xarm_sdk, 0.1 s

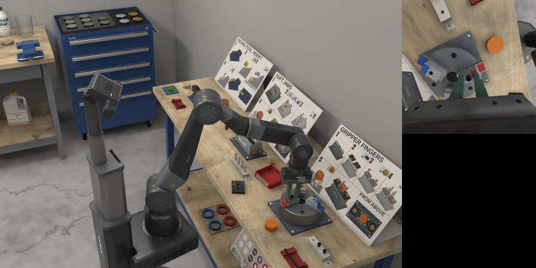R 472 -316 1017, -1 0 -100, -88 48 1, 21. Base. Camera -544 -1204 2168, 46 69 -56, 84 -54 1
arm.set_servo_cartesian([472.1, -316.0, 1017.5, 179.6, 0.0, -118.8])
arm.set_gripper_position(161)
base.move(0.0, 0.0, 0.0)

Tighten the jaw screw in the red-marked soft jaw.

arm.set_servo_cartesian([471.8, -316.3, 1017.6, 180.0, -0.1, -88.8])
base.move(0.0, -0.2, 0.0)
